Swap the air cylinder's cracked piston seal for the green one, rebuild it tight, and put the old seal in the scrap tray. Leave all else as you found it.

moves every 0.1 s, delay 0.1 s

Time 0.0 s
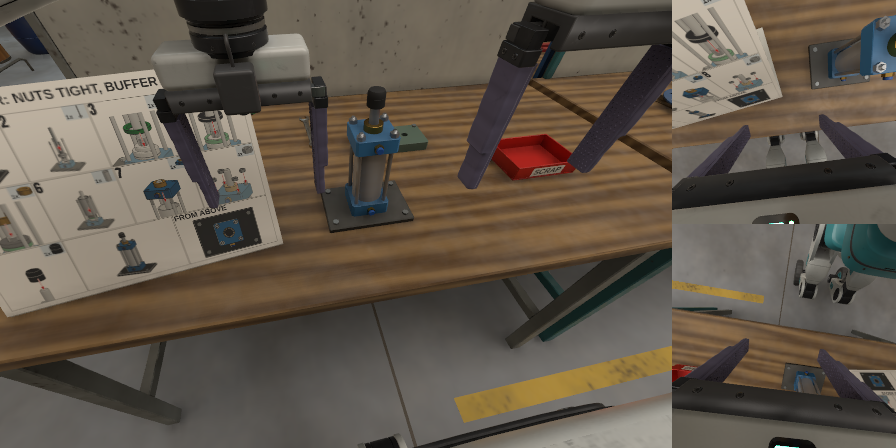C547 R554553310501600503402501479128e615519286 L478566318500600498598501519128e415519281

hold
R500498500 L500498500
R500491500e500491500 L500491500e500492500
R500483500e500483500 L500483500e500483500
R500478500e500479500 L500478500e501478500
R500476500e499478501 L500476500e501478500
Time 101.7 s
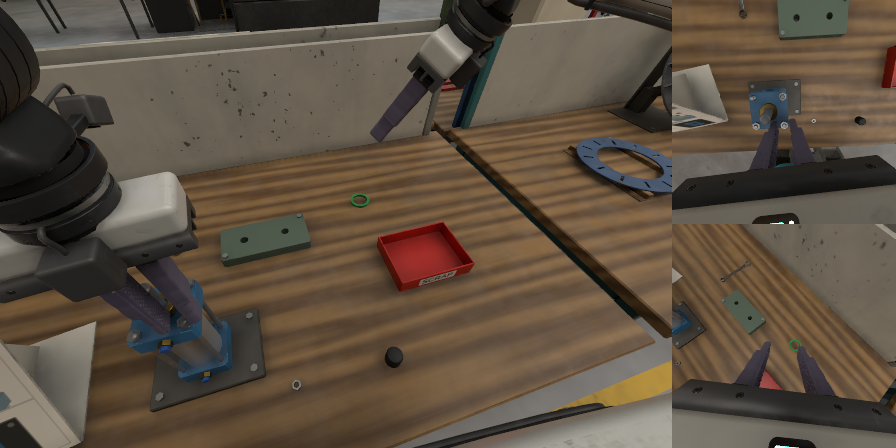C547 R519567359459588525554501584050e606520295 L456581281500600498596500527021e384518257

L500500500500553500500
L500500500500553500500e501506503
L500500500500554500500
L500500500500554501500
L500500500500553500500
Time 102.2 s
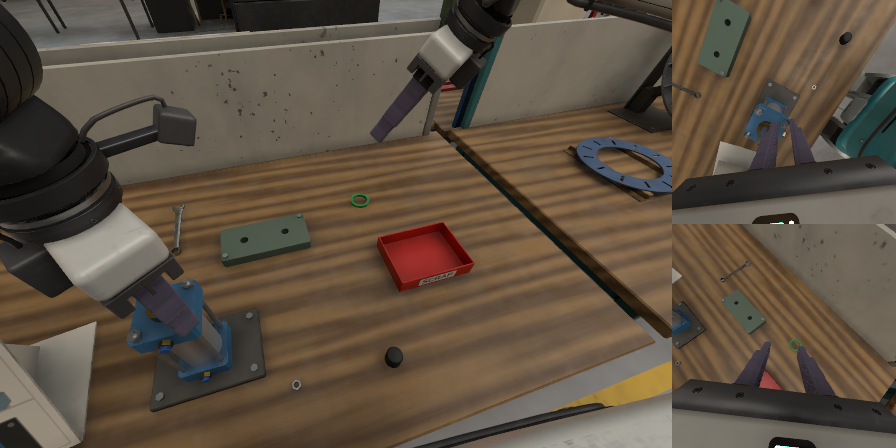C547 R519567359459588525554501584050e606520295 L456580280499600499572500431021e384523259

L500500500500553500500
L500500500501553500500e501508503
L500501500501553500500
L500501500500554500500
L500503500500554500500e501509503
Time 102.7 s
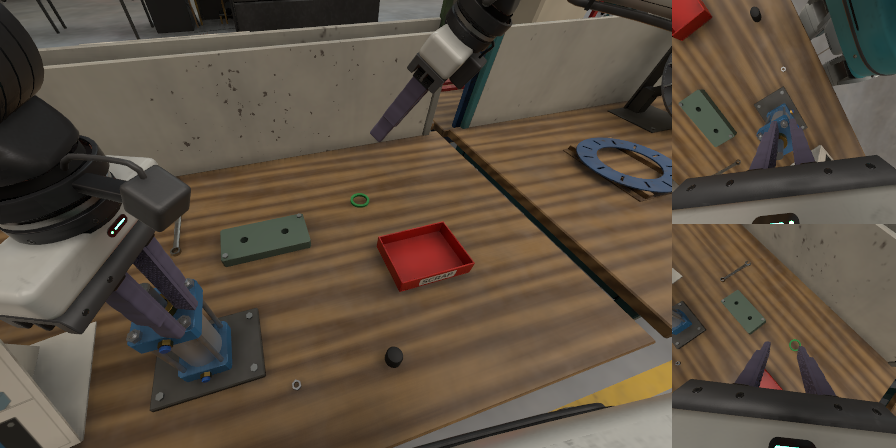C547 R519567359459588525554501584050e606520295 L455581280499600501479501402021e384528262

L500506500500552500500
L500507500500544500500
L500505500500534500479
L500502500500519500500
hold
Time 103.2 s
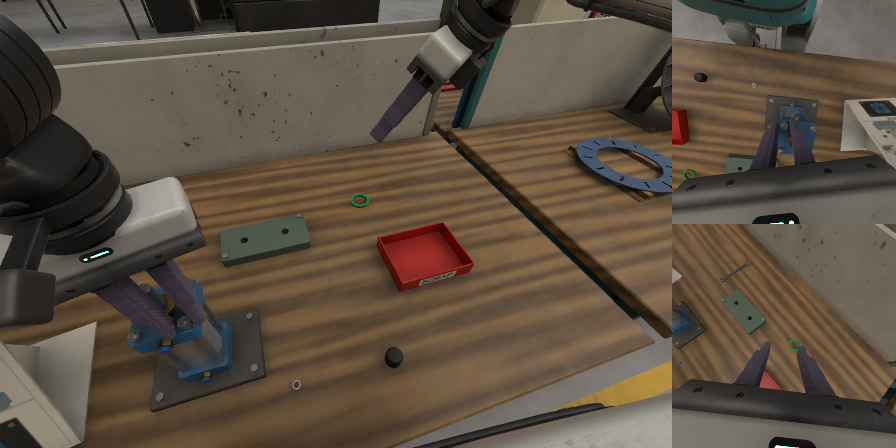C547 R519567359459588525554501584050e606520295 L455583280500600501411500454021e385534263

hold
hold
hold
L500500500500498500500
L500500500500487500500e499494498
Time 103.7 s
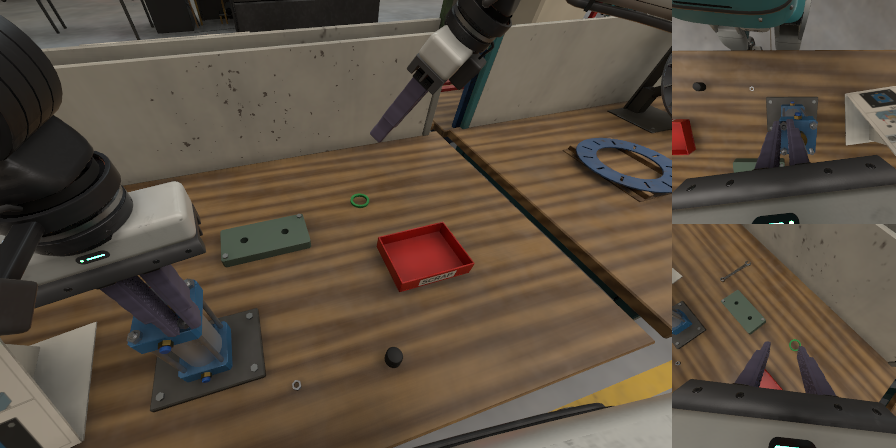C547 R519567359459588525554501584050e606520295 L455583280500600501409500459012e385534263

L500500500500473500500
L500500500500459500500
L500500500500451500500
L500500500500448500500
L500500500500446500500
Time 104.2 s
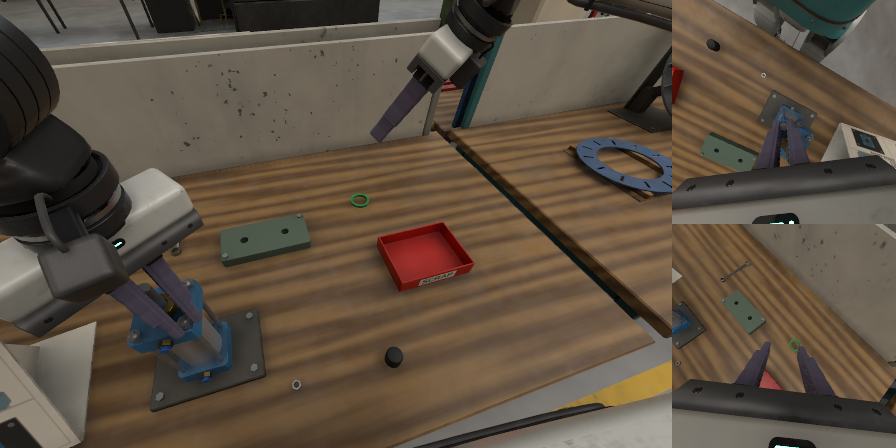C547 R519567359459588525554501584050e606520295 L455583280499600501447500415012e384531262

L500501500500446500500e500490497
L500501500500447500500
L500500500500447500500
L500500501499446500500
L500500501499446500500e500490497
